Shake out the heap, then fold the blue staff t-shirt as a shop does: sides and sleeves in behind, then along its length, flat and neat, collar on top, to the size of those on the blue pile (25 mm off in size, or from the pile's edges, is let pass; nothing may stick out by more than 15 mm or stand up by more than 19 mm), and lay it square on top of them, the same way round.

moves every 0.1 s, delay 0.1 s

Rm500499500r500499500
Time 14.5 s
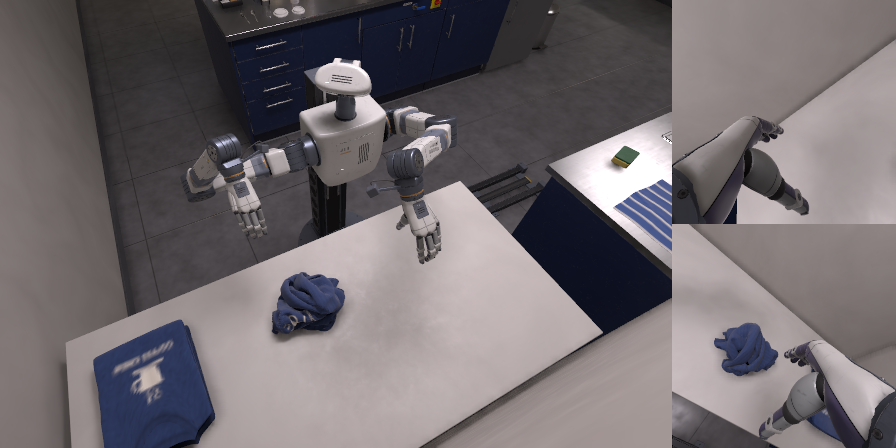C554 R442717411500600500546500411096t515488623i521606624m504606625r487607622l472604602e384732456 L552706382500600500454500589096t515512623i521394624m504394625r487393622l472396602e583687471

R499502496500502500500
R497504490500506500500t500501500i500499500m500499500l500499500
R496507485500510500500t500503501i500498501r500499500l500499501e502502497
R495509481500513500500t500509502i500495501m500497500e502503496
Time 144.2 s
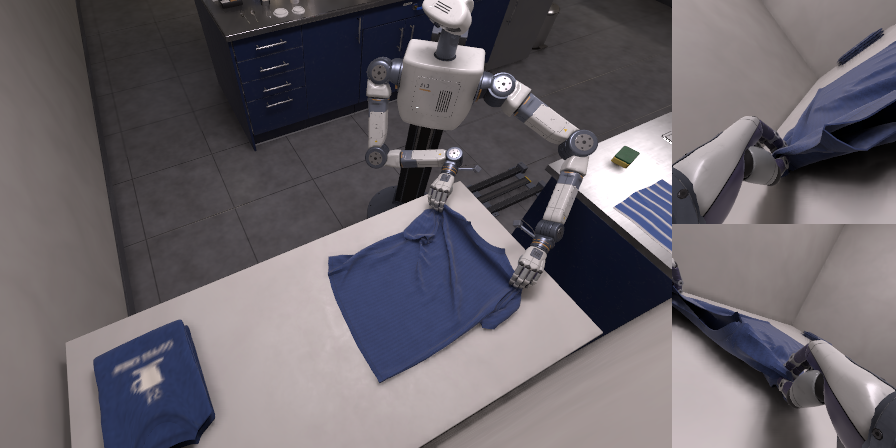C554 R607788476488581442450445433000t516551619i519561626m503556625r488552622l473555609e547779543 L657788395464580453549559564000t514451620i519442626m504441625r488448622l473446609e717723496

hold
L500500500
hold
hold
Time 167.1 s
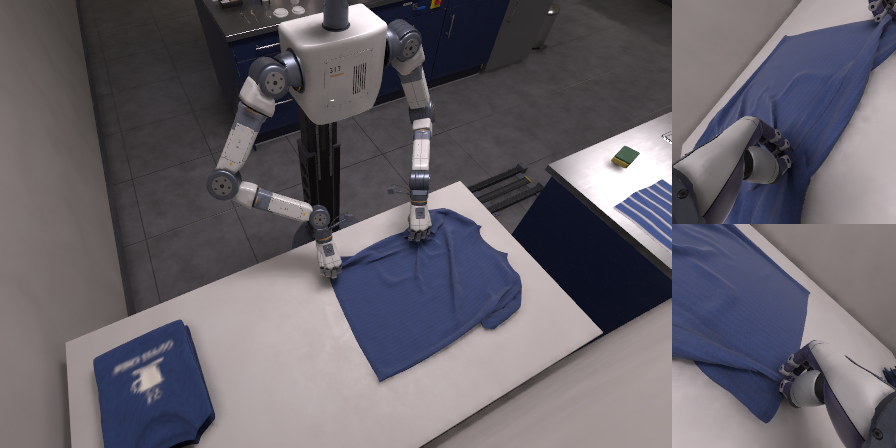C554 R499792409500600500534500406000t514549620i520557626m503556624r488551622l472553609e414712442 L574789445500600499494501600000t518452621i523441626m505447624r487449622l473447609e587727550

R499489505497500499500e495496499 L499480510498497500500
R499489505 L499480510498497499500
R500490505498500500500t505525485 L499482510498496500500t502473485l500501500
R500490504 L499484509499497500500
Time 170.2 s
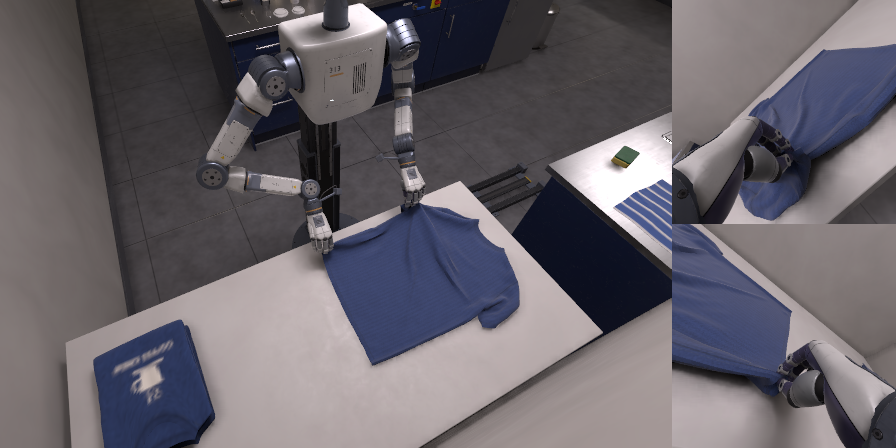C554 R493782427507598480533479408000t515549621i524557626m503556625r488551622l472553609e403710452 L570772471506598480473521594000t519451621i524440627m504447624r487450622l473448609e570718586

hold
hold
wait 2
R500501500 L500500502500503500500
R499501501 L500500503500505499500
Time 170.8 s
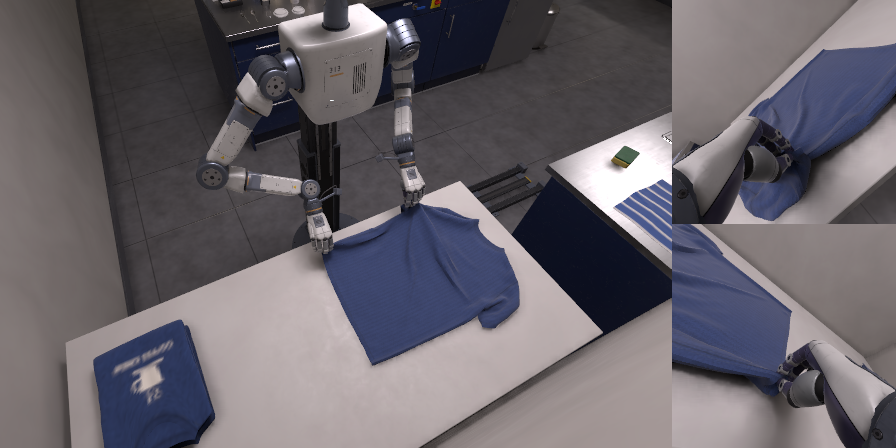C554 R493782427507598480533479408000t515549621i524557626m503556625r488551622l472553609e403710452 L570772471506598480474521594000t519451621i524440627m504447624r487450622l473448609e569718585

L500500503500507499500
R499501502 L500499503500508499500
R499501501499500499500 L499499504500509499500
R499501501 L499499504500510498500
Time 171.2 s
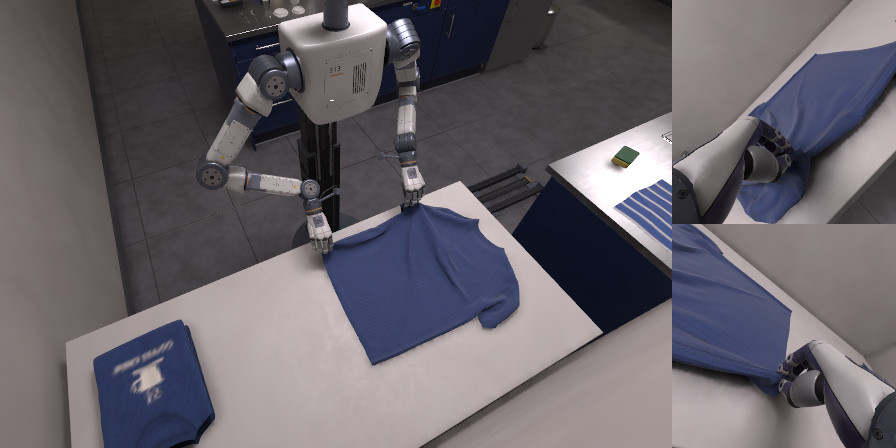C554 R493783427507598480533479408000t515549621i524557626m503556625r488551622l472553609e403710453 L570772472506598480482521596000t519451621i524440627m504447624r487450622l473448609e576716586

R499501501 L499499505500511498500
R499501502 L500499505500512498500
R499502502499500500500 L499499505501512498500
R499502502 L499499505501512498500
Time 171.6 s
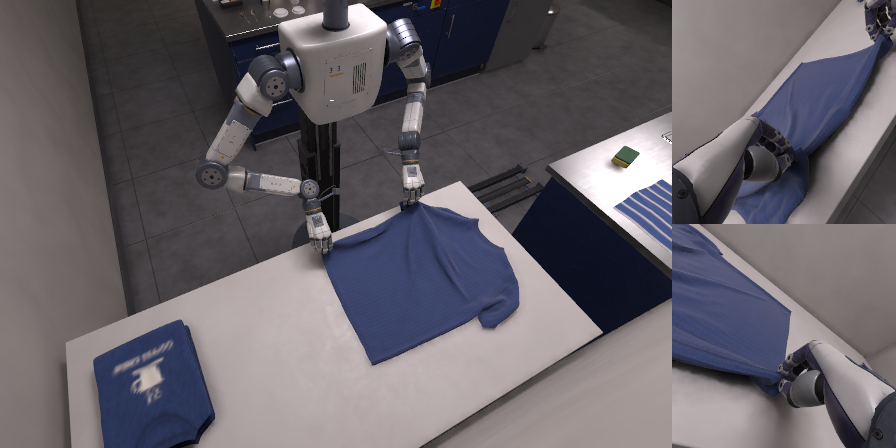C554 R492783428508598479532478408000t515549621i524557626m503556625r488551622l472553609e403710453 L570772474505598479498521598000t519451621i525440627m504447624r487450622l473448609e586711586

R499501502 L499499506500513498500
R499501502499500500500 L499499506500513498500
R499501503 L499499506501513498500
R499502503 L499499505501514498500
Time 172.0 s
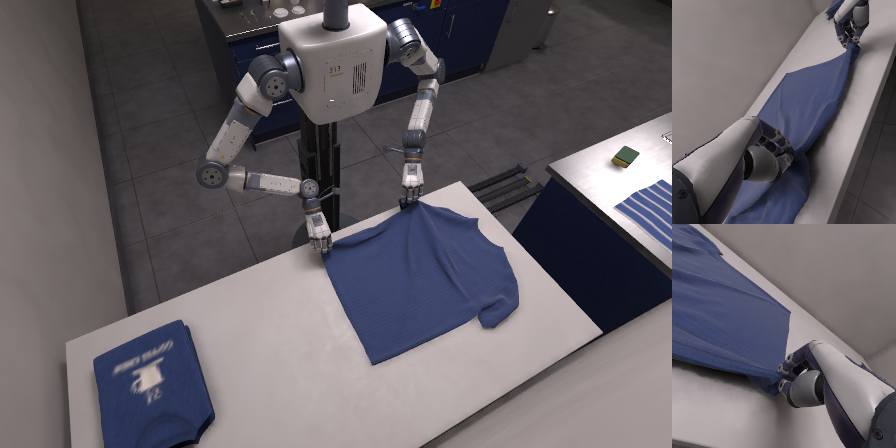C554 R492784428508597478533477408000t515549621i524557626m503556625r488551622l472553609e403710454 L569772476505598479516520597000t519451621i525440627m504447624r487450622l473448609e598705584

R499501502499500499500 L500499505500514498500
R499502502 L500499506500514498500
L499499506501514498500
R499501502499500500500 L499499506501513498500
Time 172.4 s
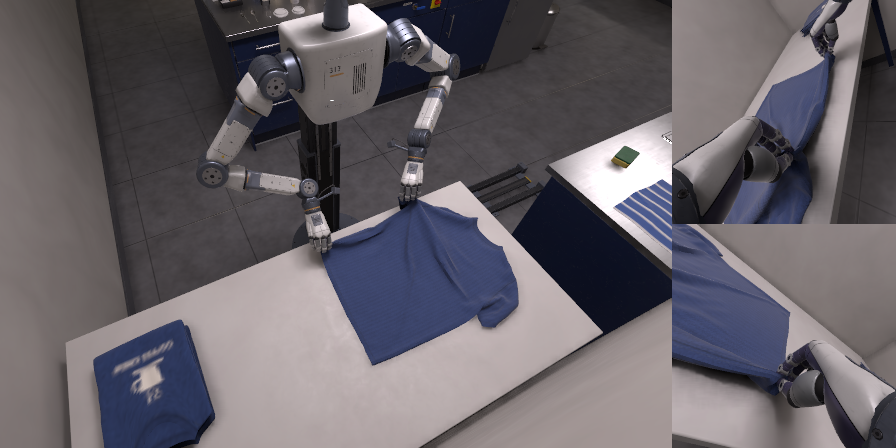C554 R491784429509597477532475409000t515549621i524557626m503556625r488551622l472553609e403711455 L569771478504598479535519592000t519450621i525440627m504447624r487450622l473448609e609698580

R499501502 L499499505500513498500
R499502502 L499499506500513498500
R499502502 L499499505500512498500
R499501502499500499500 L500499505501512498500
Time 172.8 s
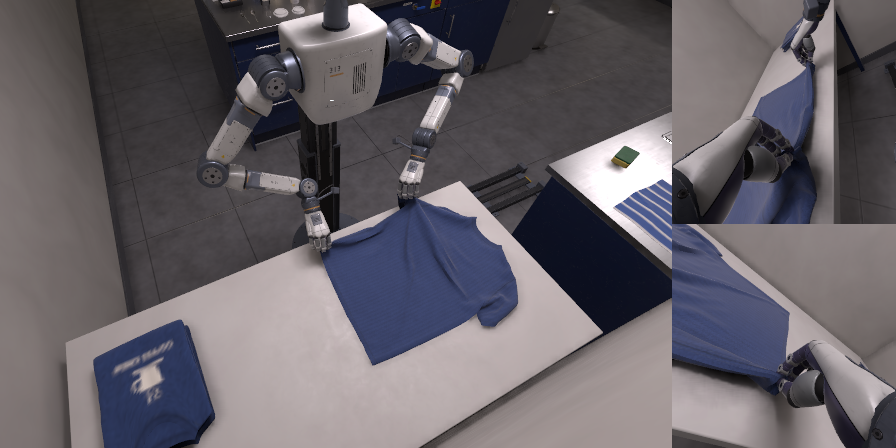C554 R491785430509597476532474409000t515549621i524557626m503556625r488551622l472553609e403711456 L568771481503598479552517584000t519450621i525440627m504447624r487450622l473448609e617692574

R499501502 L500499505501511498500
R499501502 L500499505501511498500
R499501502 L498499504500510498500
R499501502499500500500 L499499503500509499500
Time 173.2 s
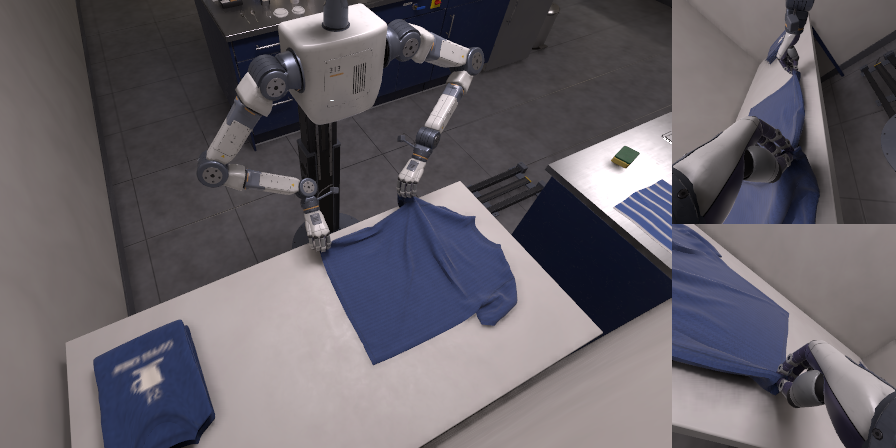C554 R491785431510596475532473409000t515549621i524557626m503556625r488551622l472553609e402711456 L568771483503598479565514575000t519450621i525440627m504447624r487450622l473448609e623686569

L499499504500508499500
R500501501 L500500503500507499500
L499500502
hold
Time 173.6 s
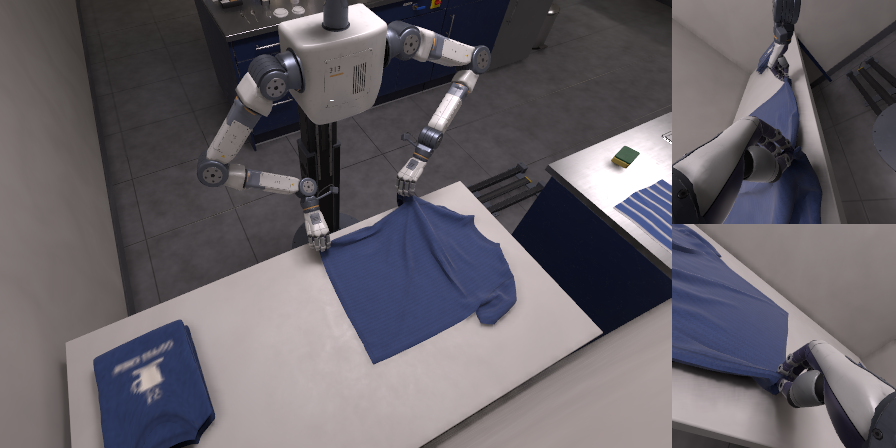C554 R490786431510596474532473409000t515549621i524557626m503556625r488551622l472553609e402711457 L568770484502598479573513567000t519450621i525440627m504447624r487450622l473448609e627683565

hold
hold
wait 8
L500499500
R499500501 L501493501
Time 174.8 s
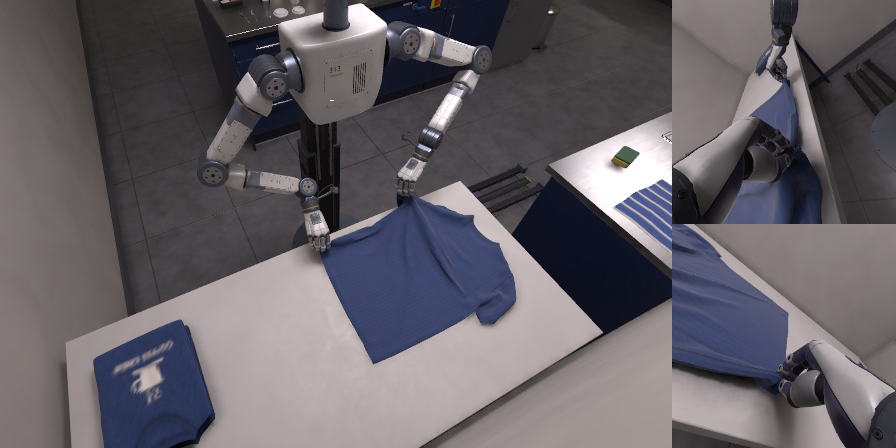C554 R490786431510596474532473409000t515549621i524557626m503556625r488551622l472553609e402711457 L568770484502598479574513566000t519450621i525440627m504447624r487450622l473448609e627682565

R499500503 L502485501
R498500504499500500500 L502480502
R498500505 L502479502
R498500506499500500500 L502479503
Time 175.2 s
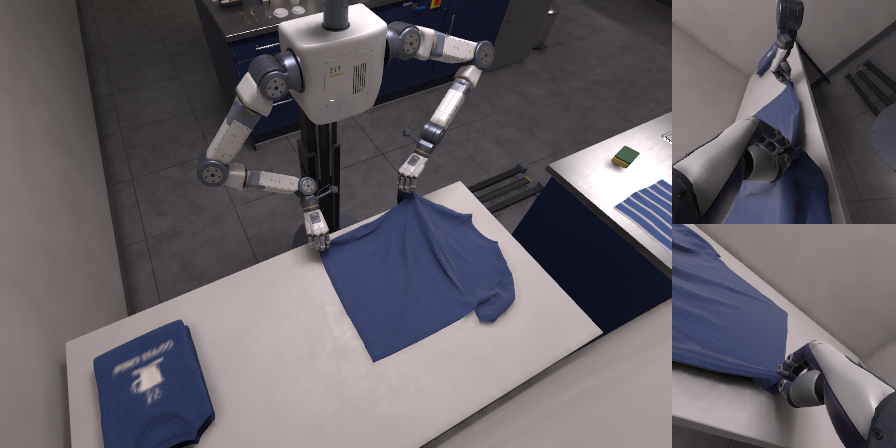C554 R490786432510596474532472410000t515549621i524557626m503556625r488551622l472553609e402711457 L569764485502598479574513566000t519450621i525440627m504447624r487450622l473448609e628679566

R499499506 L502479503501500499500
R498500506499500499500 L502480503
R498500506 L501482503
R497500506498500500500 L500487504
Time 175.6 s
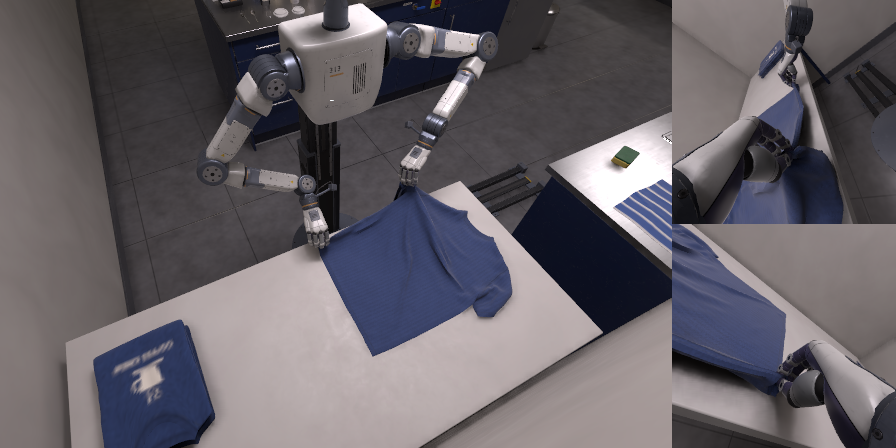C554 R489786435510596473532471410000t515549621i524557626m503556625r488551622l472553609e401711459 L569756486503598480574512567000t519450621i525440627m504447624r487450622l473448609e630673568

R497500506 L499490504
R497500507499501500500 L499495505500499500500
R498501507499501499500e500501501 L498498505500497501500
R498501507499500499500 L496502507500495501500
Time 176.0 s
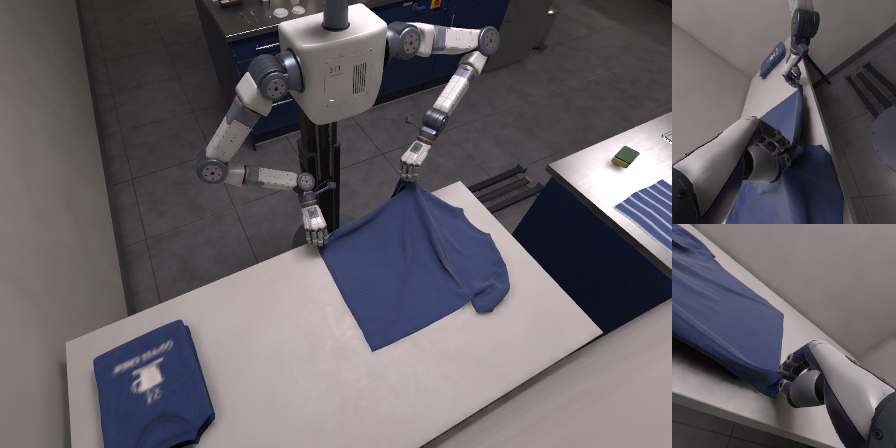C554 R488786437510595471531469410000t515549621i524557626m503556625r488551622l472553609e401712460 L569753488503598480573512567000t519450621i525440627m504447624r487450622l473448609e630669569

R498501506 L494505510500494501500
R497502506499500500500 L493508512500494501500
R498502506498500500500 L492509512500494502500
R498503505 L492511512500495501500
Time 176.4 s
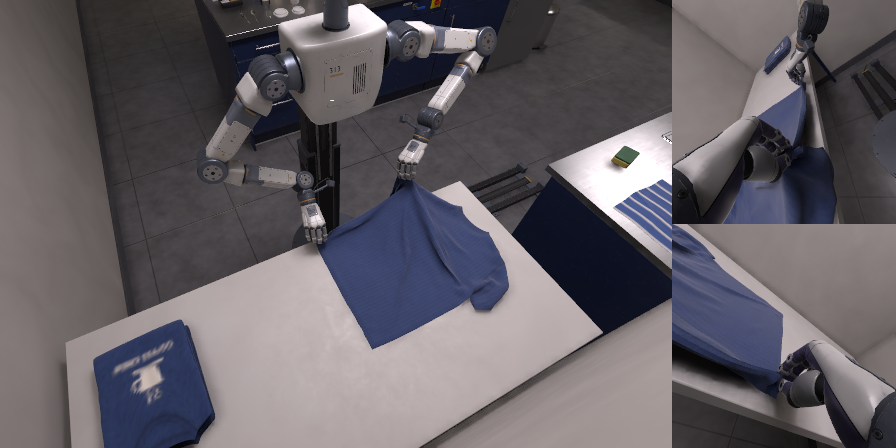C554 R487786439511595469531468411000t515549621i524557626m503556625r488551622l472553609e401712461 L567755491503598480567513573000t519450621i525440627m504447624r487450622l473448609e629670572

R498503505499500500500 L492513512500495501500
R498502504 L493513511500496501500
R499502504 L494512509500496501500
L496507506
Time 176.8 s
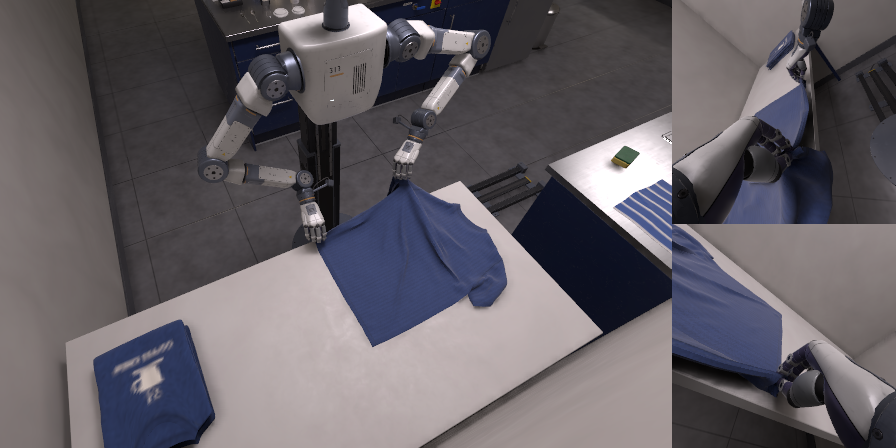C554 R486787441511594468531466411000t515549621i524557626m503556625r488551622l472553609e401712462 L563760496503598480562514577000t519450621i525440627m504447624r487450622l473448609e626673576

hold
hold
hold
hold
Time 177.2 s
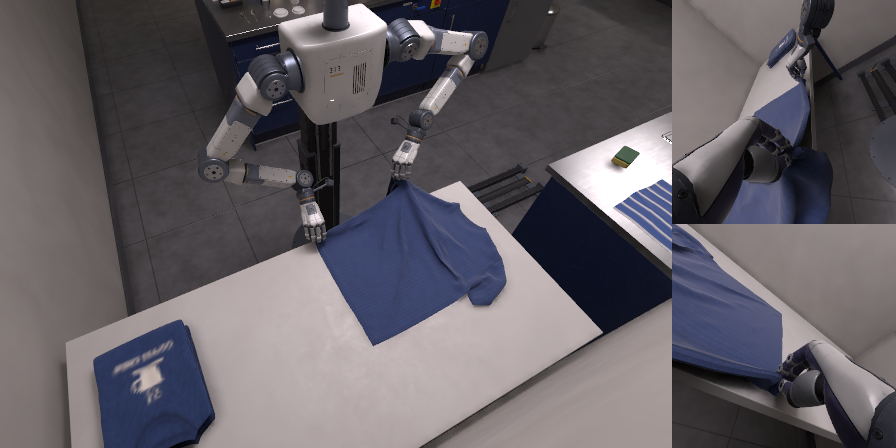C554 R486788442511594468531466411000t515549621i524557626m503556625r488551622l472553609e401713463 L563761497503598480561514578000t519450621i525440627m504447624r487450622l473448609e624675577

hold
hold
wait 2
R499501501499500499500 L499507503499500500500
R498501502498500499500 L497514507
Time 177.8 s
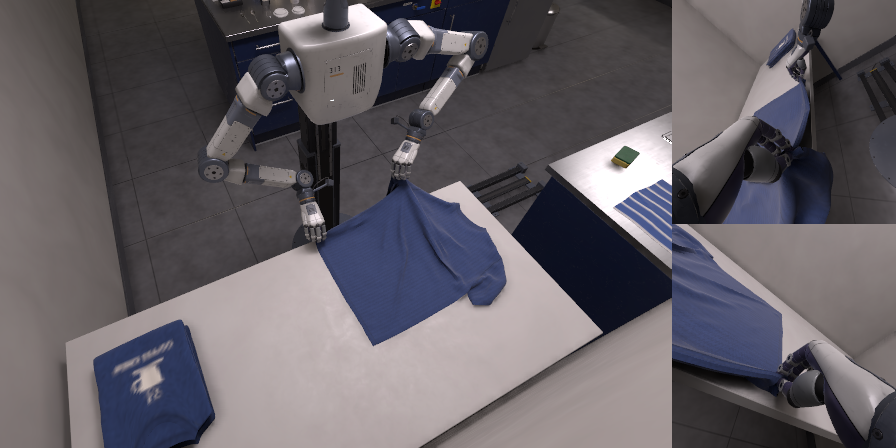C554 R486788442511594468531466411000t515549621i524557626m503556625r488551622l472553609e401713463 L563761497503598480561514578000t519450621i525440627m504447624r487450622l473448609e624675577

R498502503 L496519510498500499500
R499502503498500499500 L496522510497500499500
R499502503498500499500 L496525510
R498503504498500499500 L496528510498500500500
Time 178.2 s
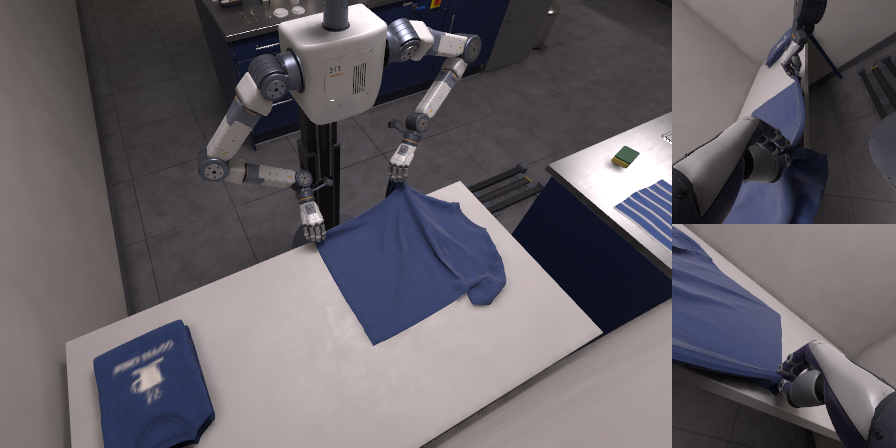C554 R486788442512593466531463412000t515549621i524557626m503556625r488551622l472553609e401713464 L561769500504597477561516578000t519450621i525440627m504447624r487450622l473448609e620679581

R498503504498500499500 L496529509498500500500
R498503503498500499500 L496530509498500500500
R498503503498500500500 L497528507498500500500
R499504502498500500500 L498526506498500500500
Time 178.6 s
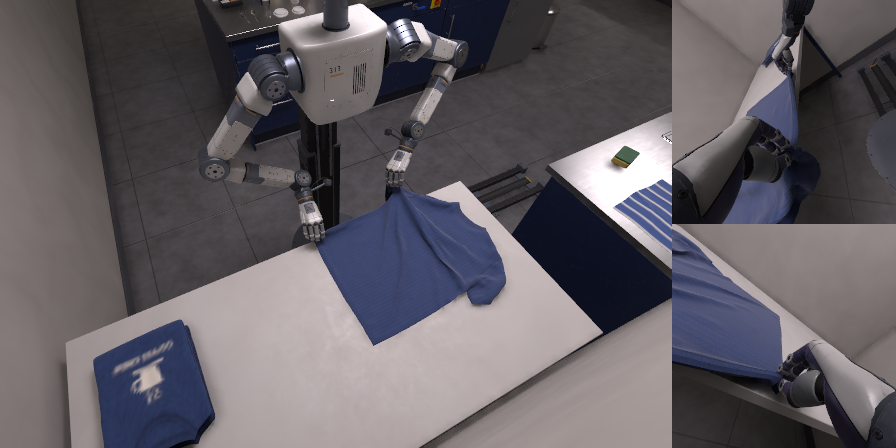C554 R485789444514592463530461413000t515549621i524557626m503556625r488551622l472553609e401713465 L560781504504597474561518577000t519450621i525440627m504447624r487450622l473448609e612687586

R499503502 L499523504
R499502501499500499500 L499519503499500499500
L500511501499500499500
hold
